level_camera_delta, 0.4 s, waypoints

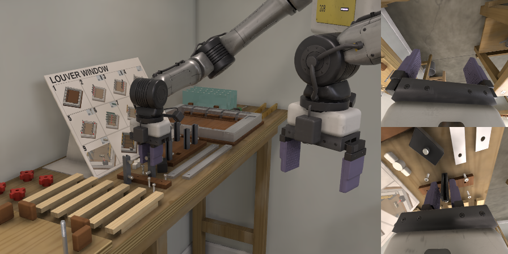R -104 395 1059, 0 100 0, 84 0 -55, 23. L 197 255 624, 0 100 0, 66 0 -75, 94. Base. Camera 453, 0 28 96, 100 0 0

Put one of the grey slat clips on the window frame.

R500500500500501500488 L500499500500502500500 B500500500
